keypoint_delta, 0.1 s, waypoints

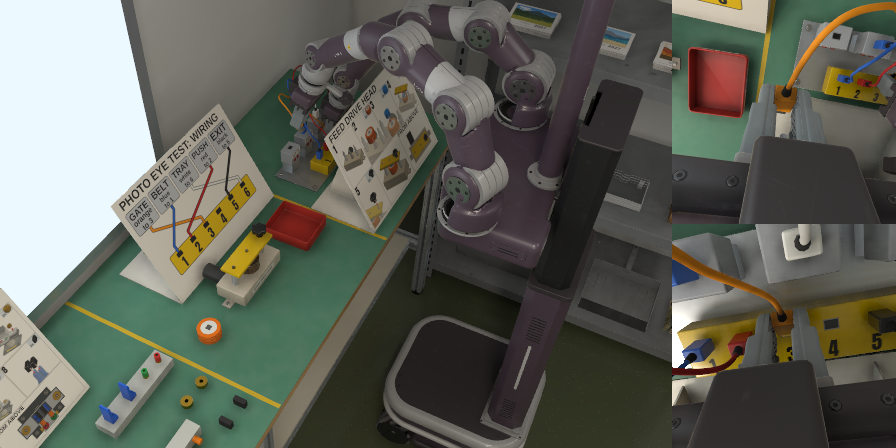R 2 1389 1652, -20 97 11, 47 -1 88, 17. L -77 1187 1455, -27 95 13, 45 0 89, 17. Base. Camera 1456, 1 73 68, 100 -1 0

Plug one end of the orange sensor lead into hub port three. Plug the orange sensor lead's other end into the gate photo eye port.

R507505495504500506498500495 L499500500496500485511501515 B500500500
